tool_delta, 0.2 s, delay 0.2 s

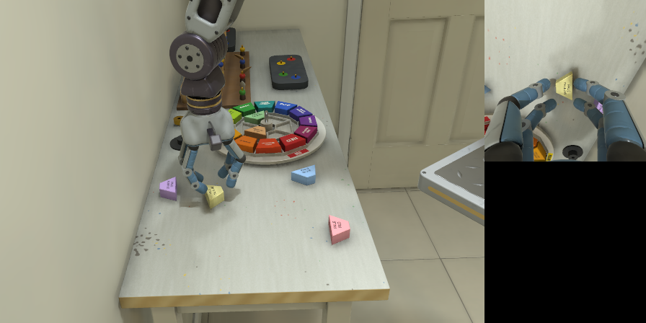R -80 499 729, 0 100 0, -96 0 -28, 35, tips 19 -30 147, 18 21 146, -18 21 147, -18 -23 146. Base. Camera 550, -2 54 84, 100 5 0

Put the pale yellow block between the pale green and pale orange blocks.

R500500505500500500499t500500500i500500500m500500500r500500500
